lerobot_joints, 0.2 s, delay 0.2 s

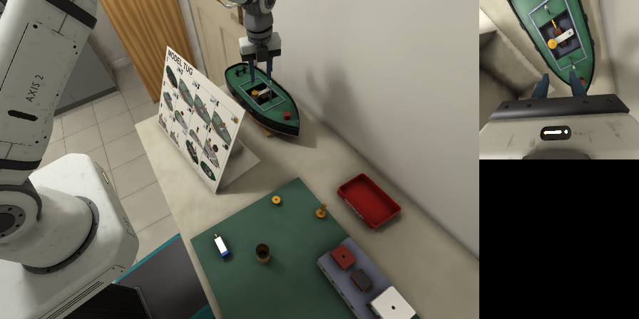R joints -10 50 74 0 56 129, 707 111 205, -1 0 -100, 87 -49 0, 40. Torso joints 604. Base. Camera 307 -386 675, 28 50 -82, 79 -60 -10
{"j1.pos": -9.8, "j2.pos": 49.8, "j3.pos": 74.1, "j4.pos": -0.1, "j5.pos": 56.5, "j6.pos": 129.4, "grip.pos": 37, "t1.pos": 604.1, "forward.pos": 0.0, "left.pos": 0.0, "turn_left.pos": 0.0}

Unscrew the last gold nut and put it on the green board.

{"j1.pos": -13.8, "j2.pos": 57.1, "j3.pos": 68.3, "j4.pos": 0.0, "j5.pos": 54.8, "j6.pos": 148.4, "grip.pos": 37, "t1.pos": 604.2, "forward.pos": 0.1, "left.pos": 0.0, "turn_left.pos": 0.0}
